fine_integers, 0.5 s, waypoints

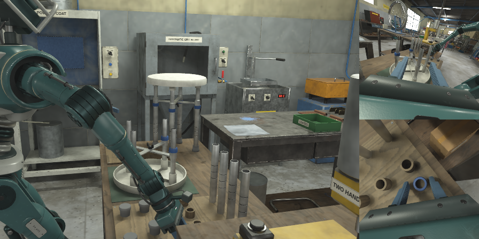R 347 -615 19, 37 -38 -85, -72 -69 0, 51. L 458 143 250, 12 -99 0, -99 -12 0, 56. Base. Camera -176 -1268 607, 58 78 -25, 81 -59 2
34745,-61457,1928,26038,-11104,7447,5127,45833,14312,25003,12955,-11521,13000,5561,0,0,0

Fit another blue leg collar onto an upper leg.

34739,-61464,1936,26037,-11098,7443,57,45836,14290,25000,12954,-11519,13001,5561,-4,-1,0
